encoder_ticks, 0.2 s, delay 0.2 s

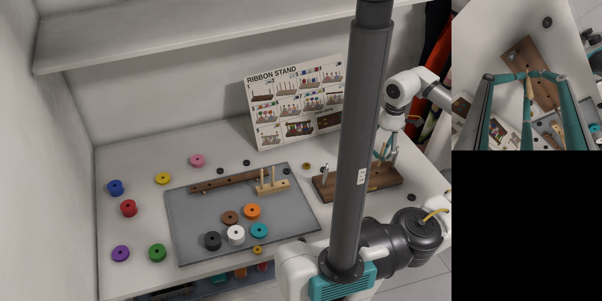R joints 103 78 -87 97 -88 99 83, 491 -428 114, 0 0 -100, -44 90 0, 4, tips 0 -7 198, 8 5 199, -7 4 199. Torso joints 254. Base. Camera -339 273 1133, 70 -13 -70, -25 -97 -7
3219,2936,1063,3155,1047,3169,2995,4,0,-7,198,8,5,199,-7,4,199,254,0,0,2048

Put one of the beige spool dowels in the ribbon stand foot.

3216,2936,1061,3156,1046,3169,2994,22,0,10,191,-19,-12,185,20,-7,187,254,0,0,2048
